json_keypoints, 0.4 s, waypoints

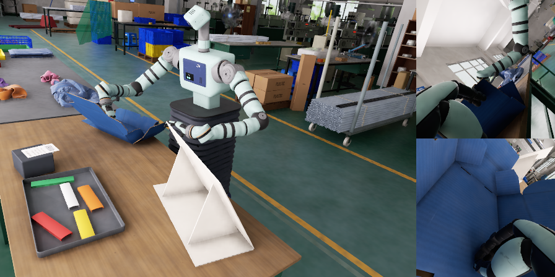R 540 -150 813, 3 0 -100, 23 97 1, 0, tips 13 35 102, 17 44 103, 3 46 104. L 405 191 866, 13 -66 -74, -16 72 -67, 81, tips 12 11 103, 18 -87 105, 4 -89 105. Base. Camera 1300 1231 1462, -68 -61 -40, -70 71 10
{"right": {"points": [536.8, -150.2, 933.4, 537.6, -159.7, 813.4, 542.2, -140.3, 813.6], "thumb": [12.5, 34.6, 102.3], "index": [17.3, 43.6, 103.5], "middle": [2.9, 46.4, 103.9]}, "left": {"points": [389.1, 270.1, 954.6, 396.9, 227.3, 832.0, 413.0, 154.6, 899.6], "thumb": [12.3, 10.7, 103.1], "index": [18.0, -87.5, 104.8], "middle": [3.7, -88.7, 105.2]}, "base": [0.0, 0.0, 0.000]}

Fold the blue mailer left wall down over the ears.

{"right": {"points": [536.4, -151.0, 927.7, 536.5, -162.8, 807.6, 542.2, -139.5, 807.7], "thumb": [12.5, 30.1, 103.4], "index": [17.2, 46.7, 104.6], "middle": [3.1, 47.5, 105.0]}, "left": {"points": [390.4, 267.3, 958.1, 398.4, 225.0, 835.3, 414.2, 152.0, 902.6], "thumb": [12.4, 10.8, 103.0], "index": [18.0, -88.8, 104.1], "middle": [2.7, -91.0, 105.0]}}
